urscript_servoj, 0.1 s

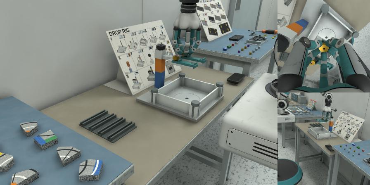R joints 29 17 109 0 55 171, 489 -240 206, 0 0 -100, -94 34 0, 23, tips 0 -19 146, 19 -6 148, 12 15 147, -11 16 147, -19 -4 148. Torso joints 626. Base. Camera 36 642 471, 56 -71 -42, -79 -62 0
servoj([0.5119, 0.2903, 1.8970, -0.0001, 0.9544, 2.9760])
rq_move(219)
set_thumb([0.000, -0.019, 0.146])
set_index([0.019, -0.006, 0.148])
set_middle([0.012, 0.015, 0.147])
set_ring([-0.011, 0.016, 0.147])
set_little([-0.019, -0.004, 0.148])
set_torso([0.626])
set_base([0.000, 0.000, 0.0000])

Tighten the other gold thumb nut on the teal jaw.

servoj([0.5118, 0.2909, 1.8971, 0.0005, 0.9532, 2.9748])
rq_move(208)
set_thumb([0.000, -0.024, 0.146])
set_index([0.024, -0.008, 0.147])
set_middle([0.015, 0.020, 0.147])
set_ring([-0.015, 0.020, 0.147])
set_little([-0.025, -0.007, 0.147])
set_base([0.000, 0.000, 0.0003])
